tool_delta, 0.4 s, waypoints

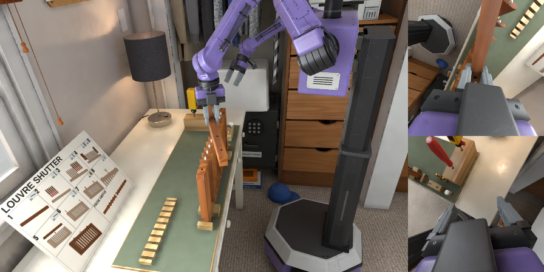R 107 544 1509, -50 81 -32, -43 10 90, 94. L -11 452 881, 0 100 0, -99 0 -11, 24. Base. Camera 746, -4 50 86, 100 9 0

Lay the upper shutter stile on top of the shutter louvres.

R500500500 L499481516500500533477 B500500500
